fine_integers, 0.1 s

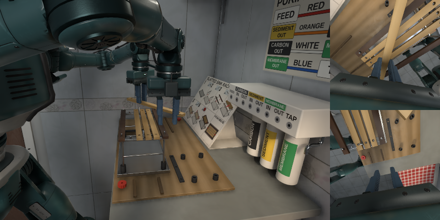R 463 -11 235, 0 0 -100, 100 7 0, 30. L 388 264 220, 1 1 -100, -73 -68 -1, 19. Base. Camera 398 -526 432, 11 95 -31, 99 -10 3
46342,-1149,23522,21441,22930,3,2984,38844,26410,21999,-28699,12477,-143,1884,0,0,0

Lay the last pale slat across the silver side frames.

46326,-1153,23491,21437,22927,1,2984,37629,26334,21942,-27561,14828,-90,0,-16,10,1
